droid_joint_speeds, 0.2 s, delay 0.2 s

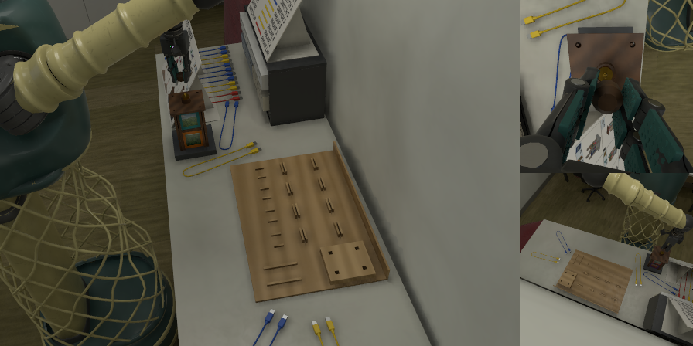R joints 117 8 63 120 -75 -59 -145, 491 149 1130, 0 0 -100, -92 39 0, 27. Torso joints 836. Base. Camera 367 -1327 2068, 18 70 -70, 96 -29 -5

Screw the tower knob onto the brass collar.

[-0.10, -0.04, -0.13, -0.02, -0.16, 0.14, 0.01, 0.84, 0.000, 0.000, 0.000, 0.00]
